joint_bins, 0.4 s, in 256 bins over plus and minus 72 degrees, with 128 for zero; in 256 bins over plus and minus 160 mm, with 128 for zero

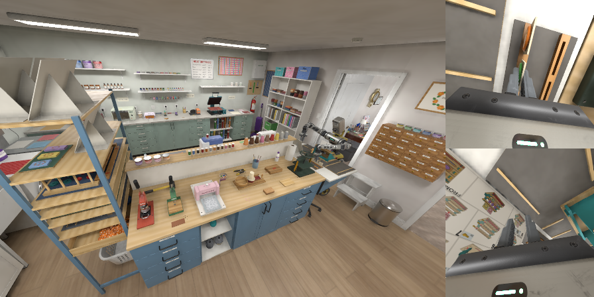R joints 117 27 -108 69 -60 80 -32, 557 -127 175, 13 23 -96, -94 34 -4, 24. L joints 103 24 -115 51 -82 89 -56, 595 285 58, 0 26 -97, 98 17 5, 7. Torso joints 356. Base. Camera 2382 1673 1199, -23 -84 -49, -97 24 5

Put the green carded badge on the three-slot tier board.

128 128 128 128 128 128 128 55 132 127 129 126 129 133 126 1 128 128 128 128
